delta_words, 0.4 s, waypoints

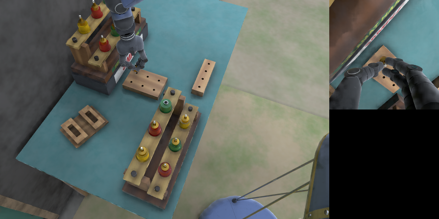R -118 856 726, 8 100 2, 95 -8 31, 0, tips 0 -12 176, 15 11 178, -15 5 176. Base. Camera 944, 2 86 50, 100 -2 0

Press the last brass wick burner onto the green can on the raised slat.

R right 19 up 51 near 37 ccw 6t500508497i500490496m500499500 B500500500
